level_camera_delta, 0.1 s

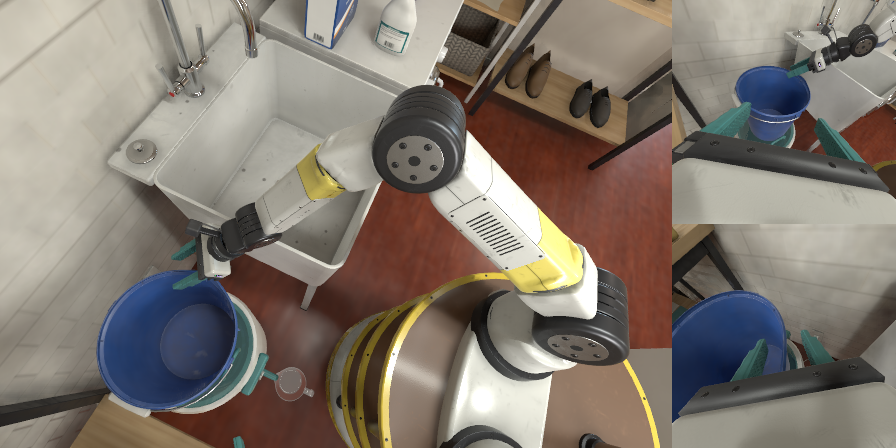R -247 773 181, -71 68 -20, -23 4 97, 58. L -121 645 -159, -34 51 79, 92 0 39, 110. Camera 1038, 13 92 38, 99 -14 0

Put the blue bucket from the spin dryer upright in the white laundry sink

R480523496500500500500
